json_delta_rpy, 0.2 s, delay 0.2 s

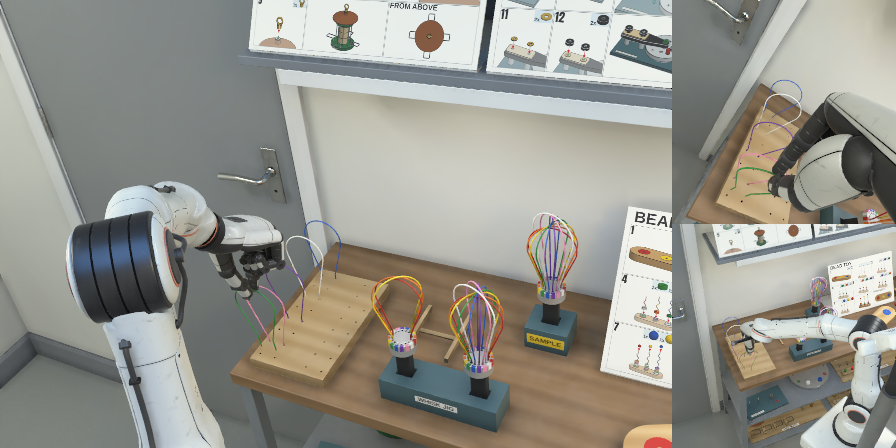R 601 98 181, 1 0 -100, 91 -42 1, 0, tips 21 55 177, 24 76 179, 9 62 100, -14 58 89, -30 56 80. Base. Camera -477 -362 1098, 79 21 -57, 15 -98 -14

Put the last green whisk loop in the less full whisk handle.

{"arm": {"position": {"x": -8.7, "y": -22.8, "z": 36.6}, "ring": {"ring_x": 0.1, "ring_y": -0.1, "ring_z": -1.0}}}
